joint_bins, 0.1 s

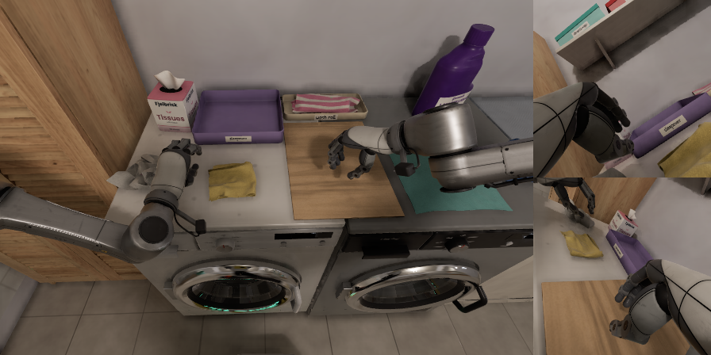R joints 87 78 -115 129 21 -19 72, 560 -187 92, 10 11 -99, 69 71 15, 29, tips 15 28 134, 25 73 135, 6 74 135, -11 74 131. L joints 63 60 -112 123 -45 -88 127, 589 180 92, 81 -8 -58, -58 5 -82, 20, tips 16 -33 134, 25 -69 136, 6 -69 136, -11 -70 131. Torso joints 704. Base. Head 0 49. Camera 133 0 550, 66 0 -75, 0 -100 0

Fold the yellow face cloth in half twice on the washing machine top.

128 128 128 128 128 128 128 72 128 128 128 128 128 128 128 128 128 128 128 128 130 129 131 136 143 128 122 64 127 131 128 128 125 128 128 125 128 128 126 128 128 128 128 128 128 128
